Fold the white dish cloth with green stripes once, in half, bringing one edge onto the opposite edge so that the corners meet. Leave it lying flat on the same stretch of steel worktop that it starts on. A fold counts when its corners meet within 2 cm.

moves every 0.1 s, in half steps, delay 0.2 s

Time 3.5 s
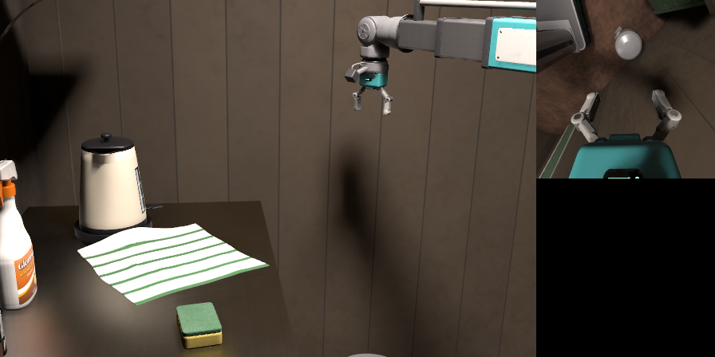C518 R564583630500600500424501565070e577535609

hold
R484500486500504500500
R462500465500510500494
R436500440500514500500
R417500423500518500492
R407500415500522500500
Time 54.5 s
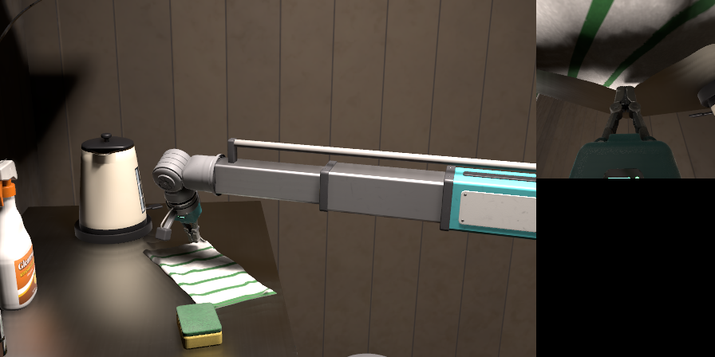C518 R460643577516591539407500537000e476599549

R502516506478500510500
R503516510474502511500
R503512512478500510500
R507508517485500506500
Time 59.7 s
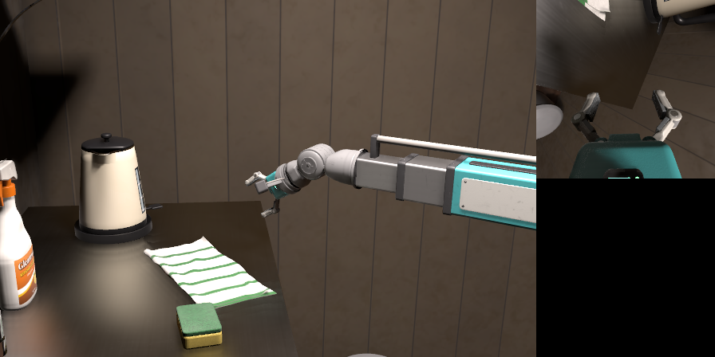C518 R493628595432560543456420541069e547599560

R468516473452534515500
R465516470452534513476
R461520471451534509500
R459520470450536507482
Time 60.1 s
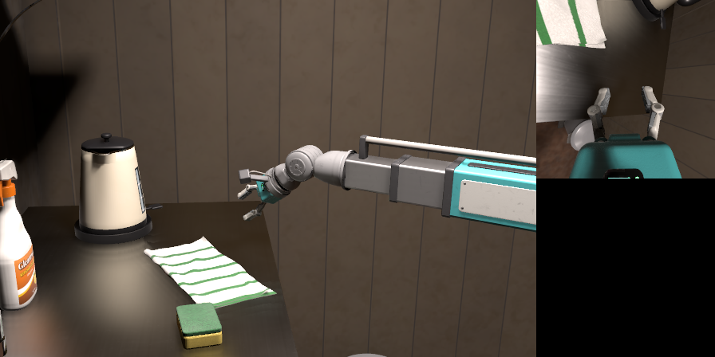C518 R487631590434565538478435573040e541599558

R452520469450538505500
R448520468452540505481
R442520468455540502500
R438524471456540497488
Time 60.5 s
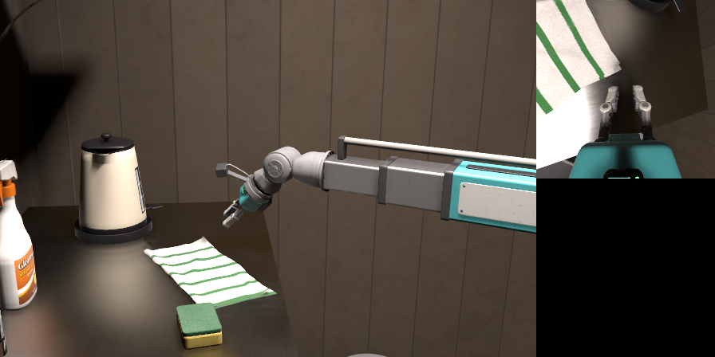C518 R477635583440574530505467594016e530599557

R440530479457534485500
R450536491459526472500
R469538502470514456500
R488534509478504450500
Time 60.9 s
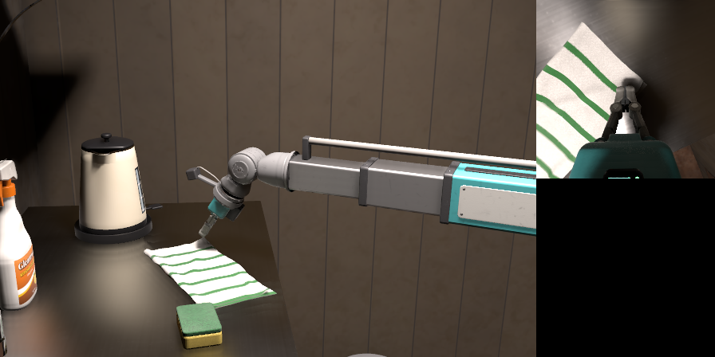C518 R464641578453586519531496595000e512599556

R500520516486500464500
R508506521494498485500
R510502522498498494500
R508500523
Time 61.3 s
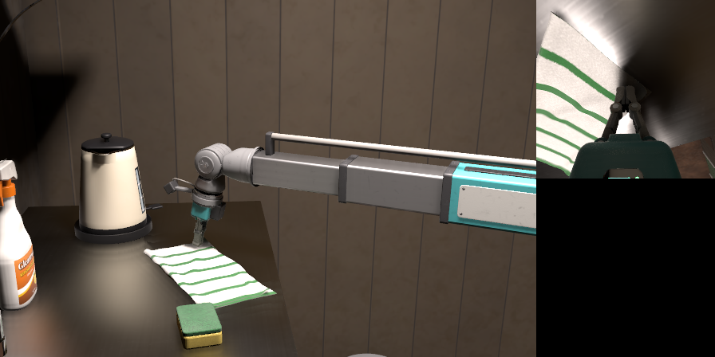C518 R462647580480598507535500594000e494599565

R505502519499500496500
R503502512498500494500
R499504504494500487500
R499504502493500481500
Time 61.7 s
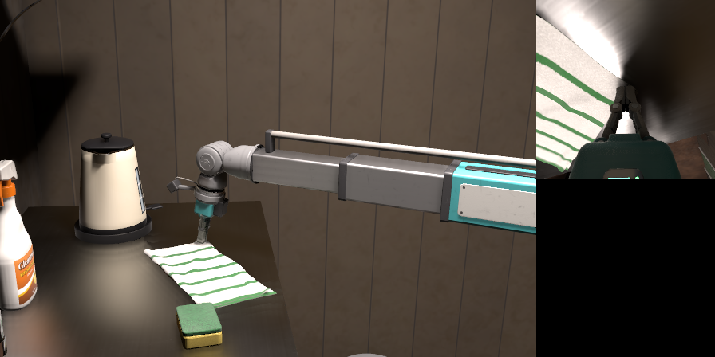C518 R463647584483598506534500594000e494599569

R498504501493500481500
R498502501493500483500
R498502501497500488500
R498502501498500494500
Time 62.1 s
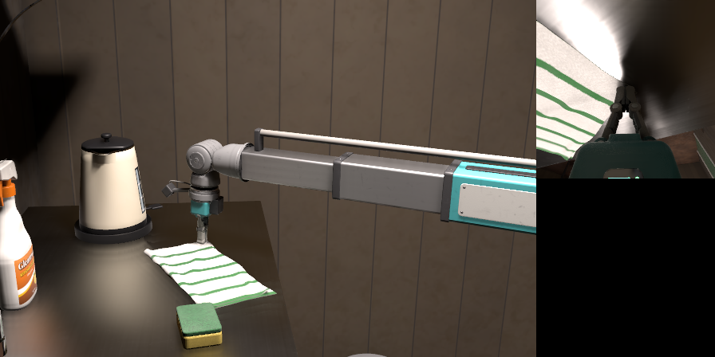C518 R463648585495600501534500594000e488599572

hold
hold
hold
hold
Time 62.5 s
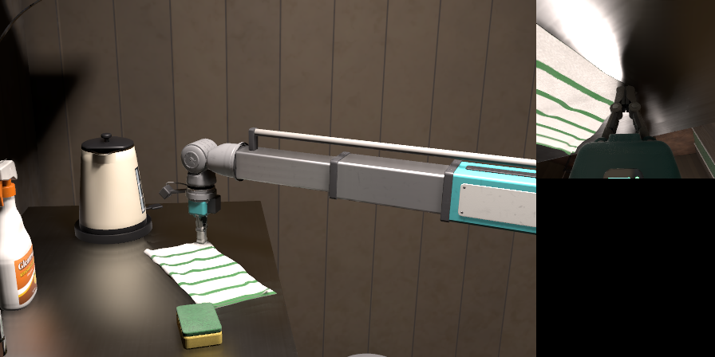C518 R463648585499600500534500594000e485599573

hold
hold
hold
hold
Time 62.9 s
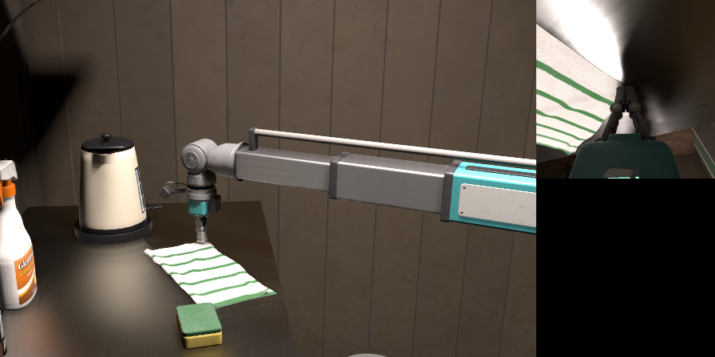C518 R463648585499600500534500594000e485599573

hold
hold
hold
hold
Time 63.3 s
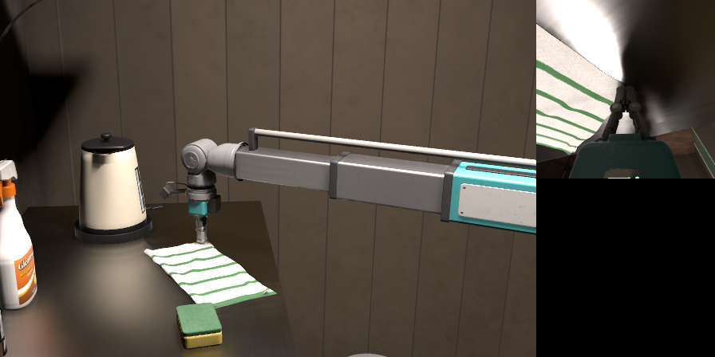C518 R463648585499600500534500594000e485599573

hold
hold
hold
hold
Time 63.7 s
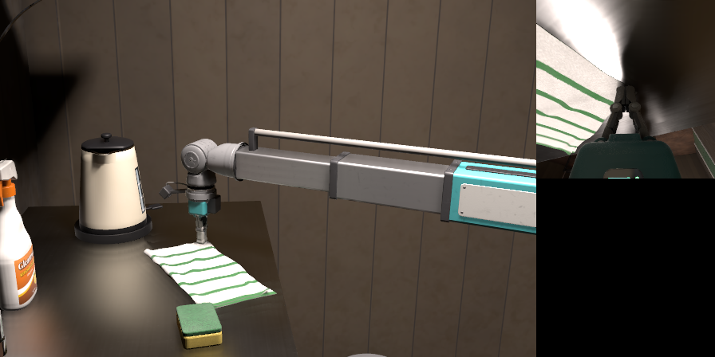C518 R463648585499600500534500594000e485599573

hold
hold
hold
hold
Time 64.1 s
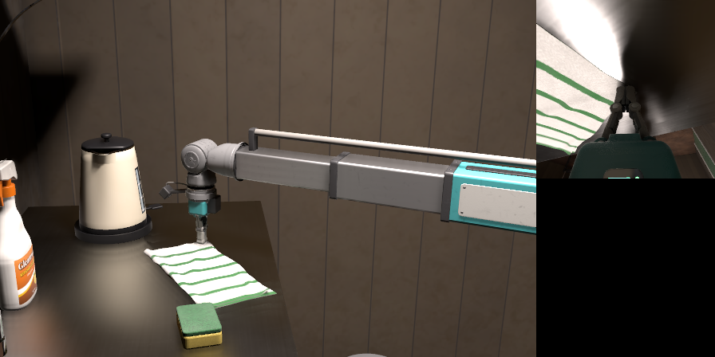C518 R463648585499600500534500594000e485599573

hold
hold
hold
hold
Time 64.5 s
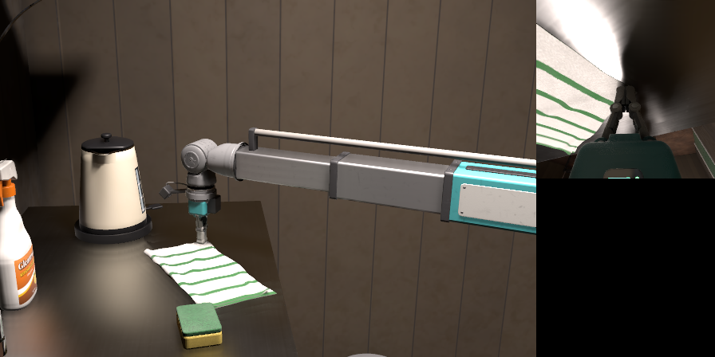C518 R463648585499600500534500594000e485599573

hold
hold
hold
hold
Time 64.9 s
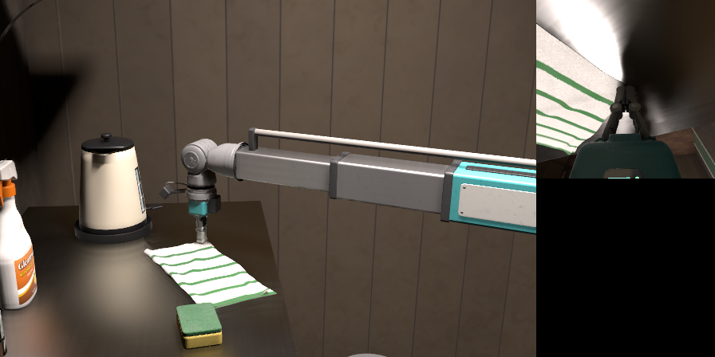C518 R463648585499600500534500594000e485599573

hold
hold
hold
hold
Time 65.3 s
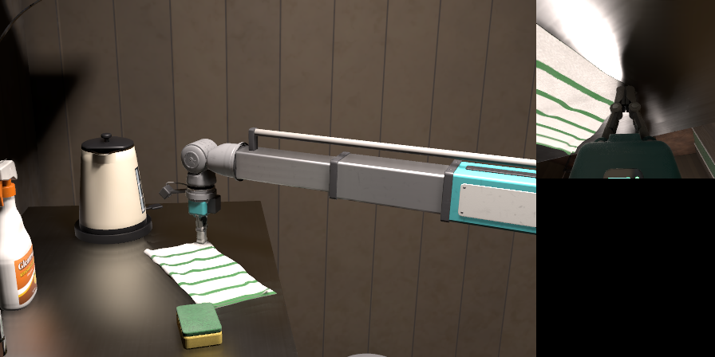C518 R463648585499600500534500594000e485599573

hold
hold
hold
hold
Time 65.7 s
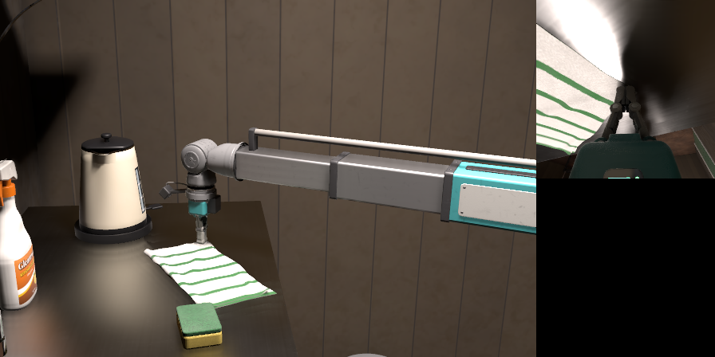C518 R463648585499600500534500594000e485599573

hold
hold
hold
hold
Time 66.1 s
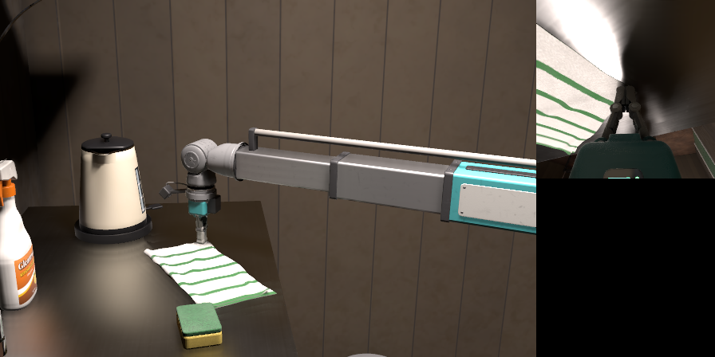C518 R463648585499600500534500594000e485599573

hold
hold
hold
R500500500505500509500
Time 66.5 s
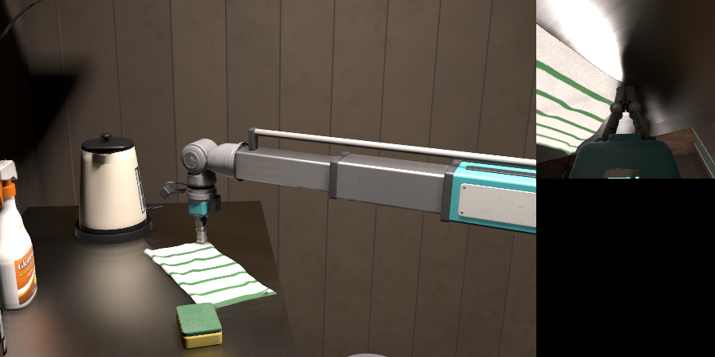C518 R463648585499600500534500594000e485599573

R502498499508500523500
R504494499511500534500
R503488497515500540500
R502478491516500543500
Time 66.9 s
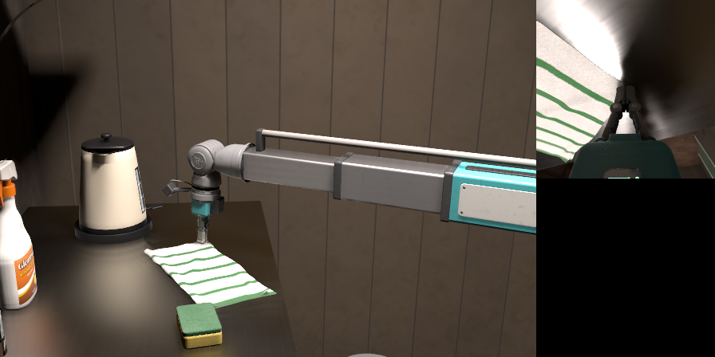C518 R463648585488599504534500594000e489599572

R499472482516500543500
R495470472515500540500
R493472467513500532500
R494482477507500519500
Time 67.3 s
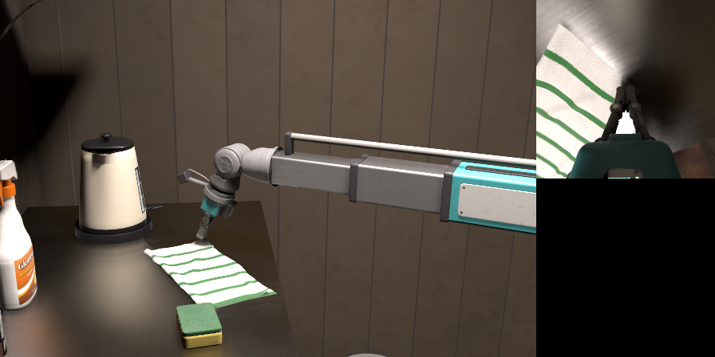C518 R463643582459590515534500594000e504599565

hold
hold
hold
R498508494495500491512
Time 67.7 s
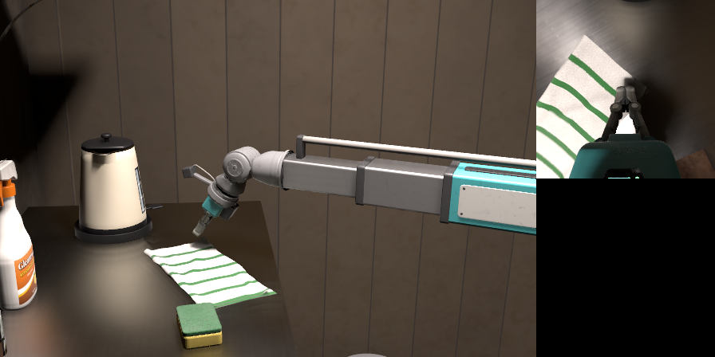C518 R462640578449584519534500594000e510599558

R495518489493500481524
R493522489491500475500
R494522491490500472500
R495520495490500470500
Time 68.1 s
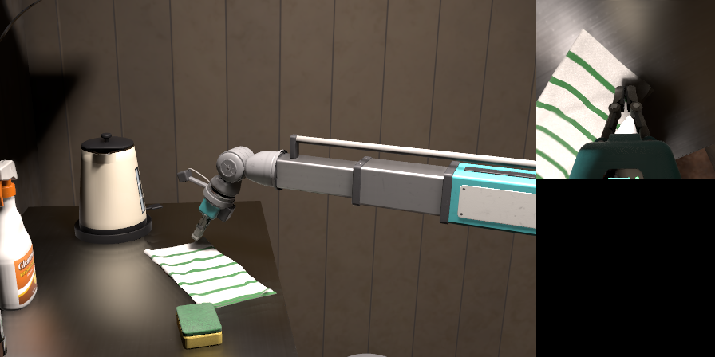C518 R461643577457589516534500594005e506599558

R496518501490500472500
R500510508492500479500
R504504515494500487500
R508502521496500493500
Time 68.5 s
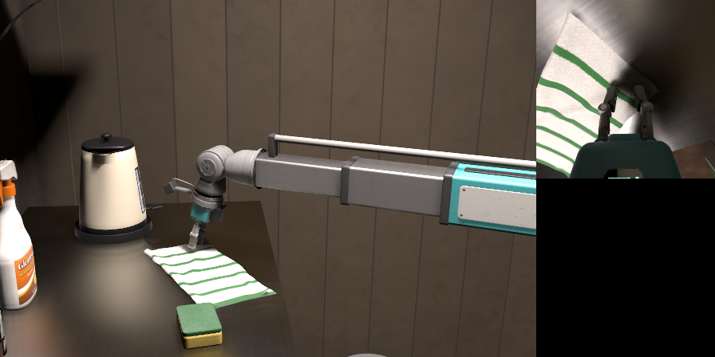C518 R461647576476597509534500594024e496599561

R509502525499500496500
R508500523499500498500
R507500519499500498500
R504502514498500494500
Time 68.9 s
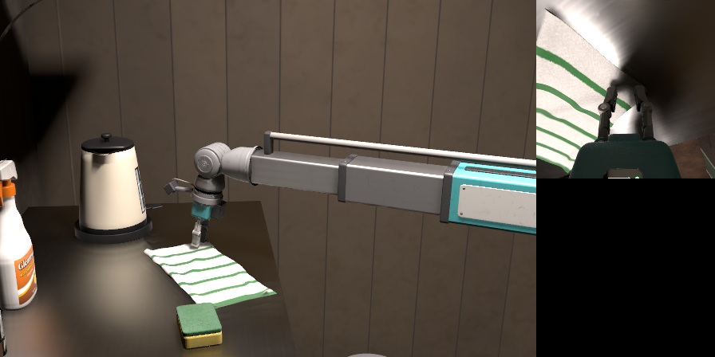C518 R462647581481598507534500594024e493599566

R502502508498500492500
R499504504497500488500
R499504502494500485500
R498504501494500485500
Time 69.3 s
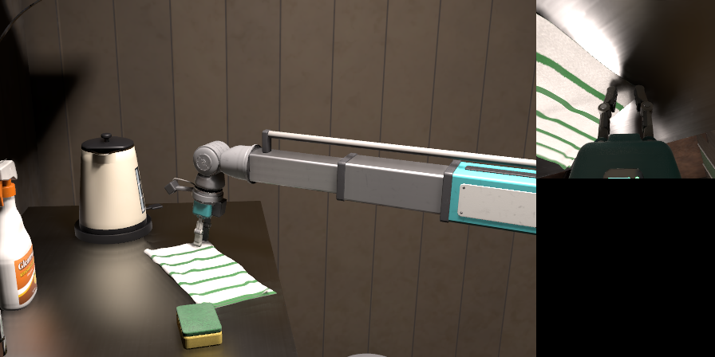C518 R463647584486599505534500594024e493599569

R498502501495500489500
R498502499498500494500
R498502499499500498500
hold
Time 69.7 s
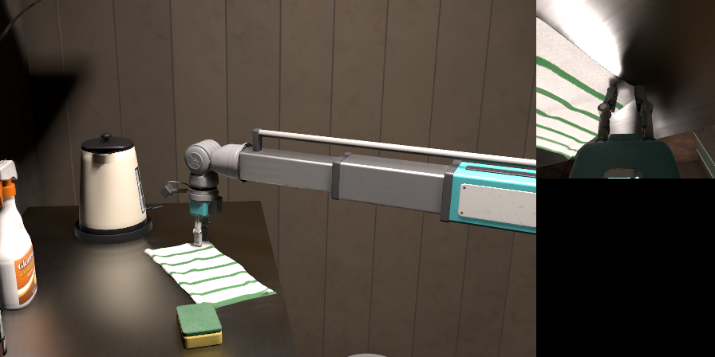C518 R463648584495600501534500594024e487599572

hold
R499502498500500500490
hold
R497502495
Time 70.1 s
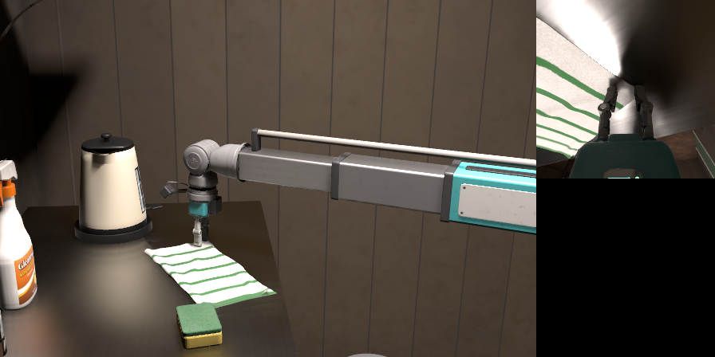C518 R463648584496600502534500594024e487599572

R496502493
R497502495498500501497
hold
hold
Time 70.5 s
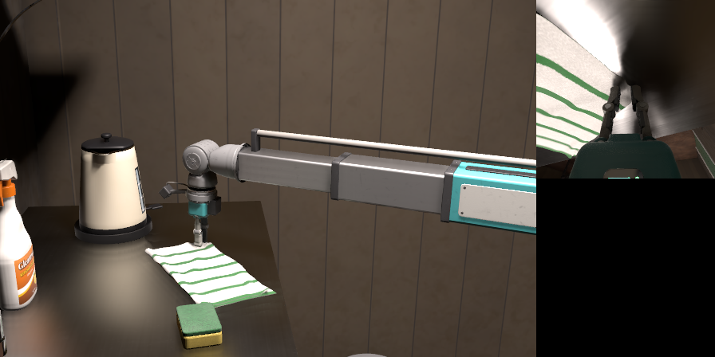C518 R463648583496600502534500594014e487599571

R498502499500500500506
R498502501500500500511
R499502502
R502502506
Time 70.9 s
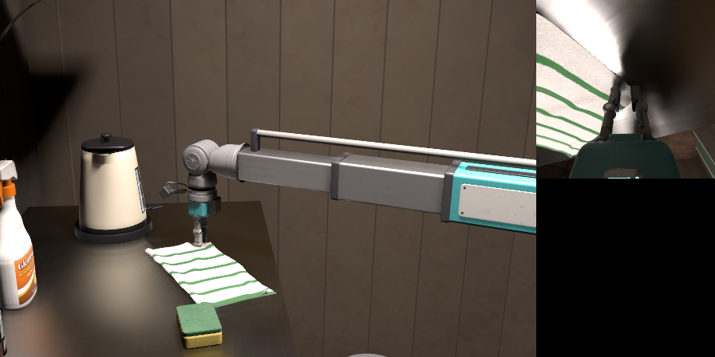C518 R463648583496600502534500594015e486599571

R501502504501500502500
R501500502501500504500
R501500502505500511500
R501498502507500519500
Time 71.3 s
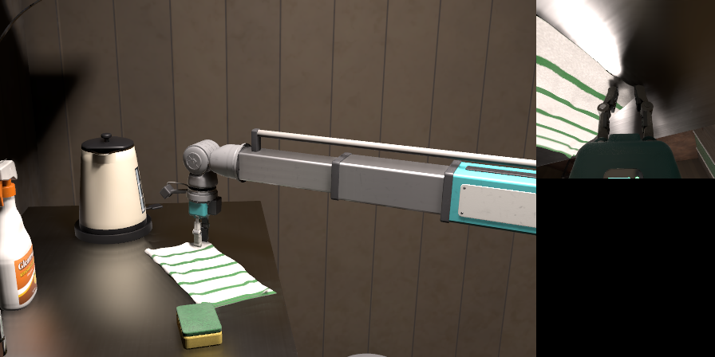C518 R463648583495600501534500594024e487599571

R502492501512500528500
R504486499514500538500
R504478491515500541500
R499472482515500541500
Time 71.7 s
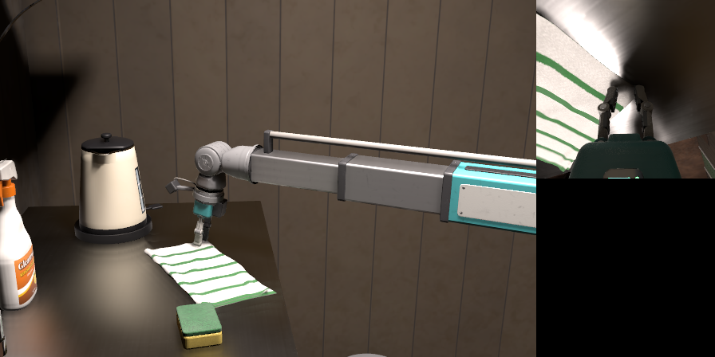C518 R463647584479598508534500594024e493599569

R494470469514500538500
R489472459510500528500
R493484473506500515500
R498494492502500506500
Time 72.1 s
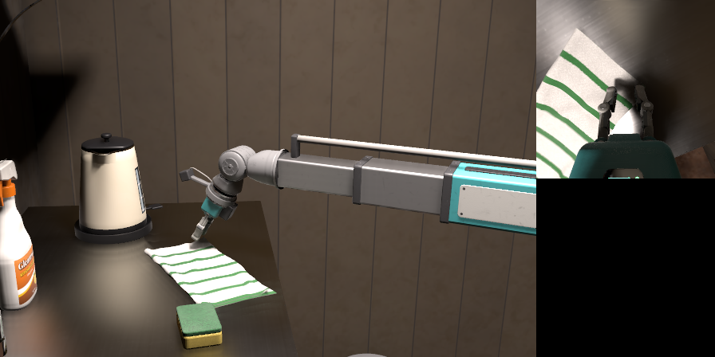C518 R462641579453586517534500594025e507599561

hold
hold
R514494507508498506508
R531486515515496510523
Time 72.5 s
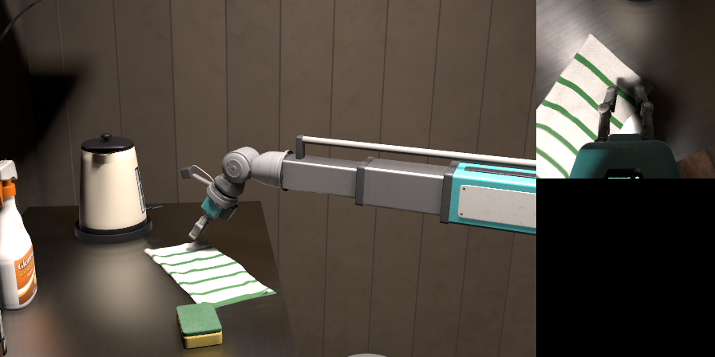C518 R462640576449584518534500594025e509599557

R549476522524492514500
R562468529531488516528
R571466535535486515500
R576466538536484511522
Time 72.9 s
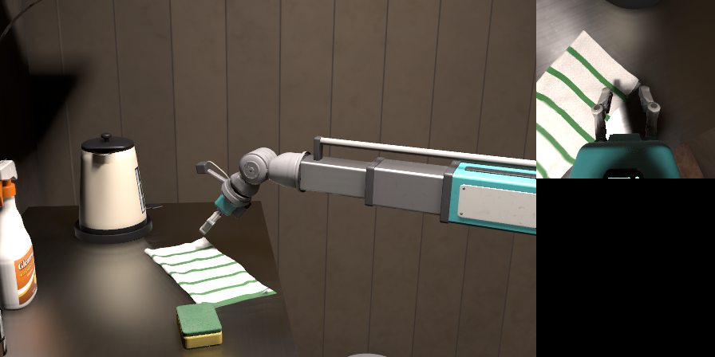C518 R469636580441576527530490595042e518599556

R577470540539484506500
R574472538540484502508
R560480530534486497500
R543488522526490495500
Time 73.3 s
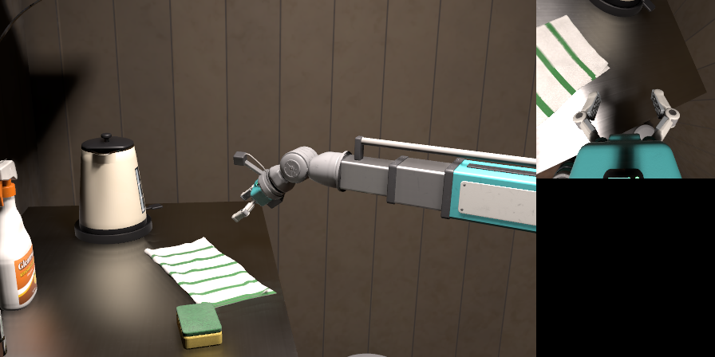C518 R486630588432562539520465592068e539599556

R522494513
R507498504504500499500
hold
hold
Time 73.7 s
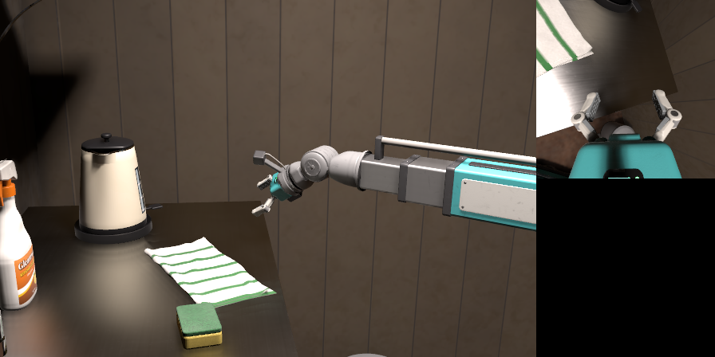C518 R494627592430557543513451586070e549599558

hold
hold
hold
hold
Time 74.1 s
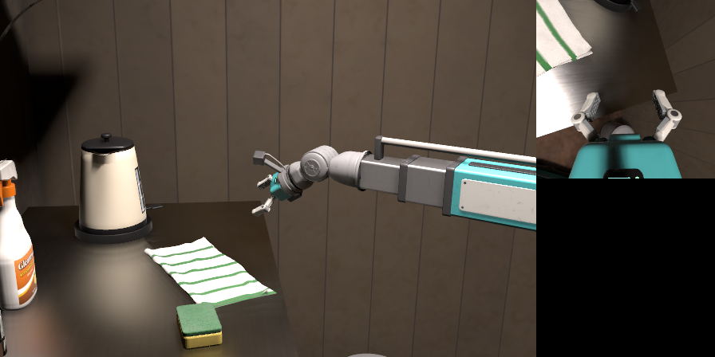C518 R494627592431557544513451586070e549599557

hold
hold
hold
hold
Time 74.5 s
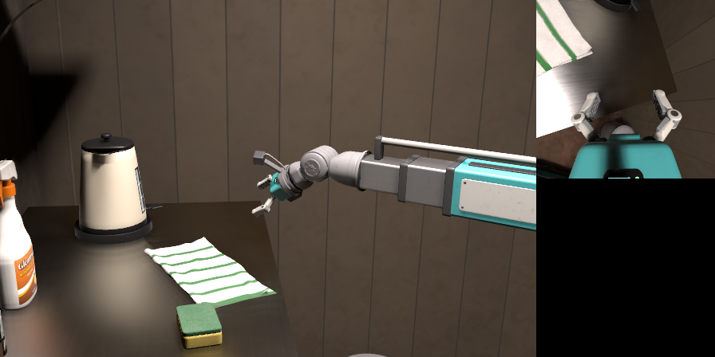C518 R494627592431557544513451586070e549599557

hold
hold
hold
hold
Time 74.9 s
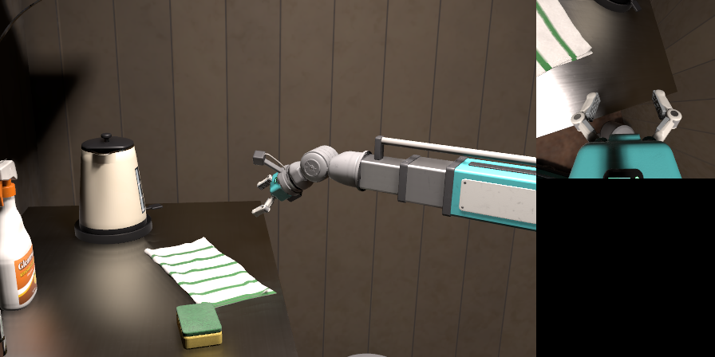C518 R494627592431557544513451586070e549599557

hold
hold
hold
hold
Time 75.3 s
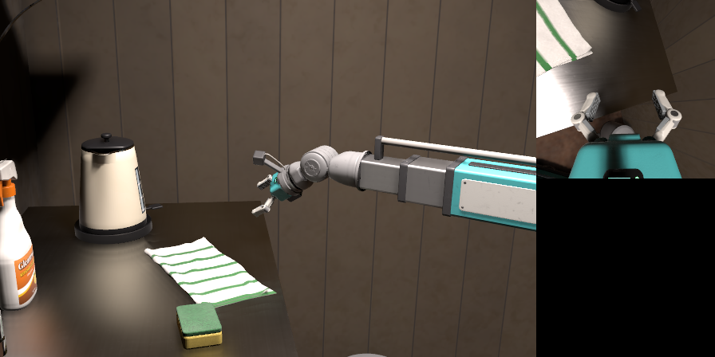C518 R494627592431557544513451586070e549599557

done
